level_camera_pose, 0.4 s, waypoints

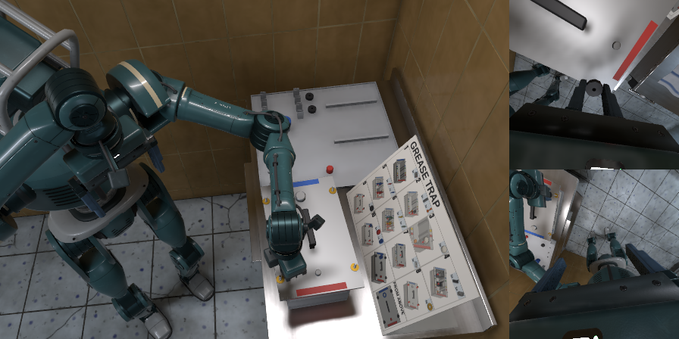R -251 582 372, 0 100 0, -72 0 -69, 110. L 5 943 364, 0 100 1, 37 1 -93, 29. Base. Camera 1144, -6 83 56, 100 7 0
R437645343500600500428500431110 L501736341500600501537501407029 B500500500

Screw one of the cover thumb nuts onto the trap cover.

L501739340500600500538500407000
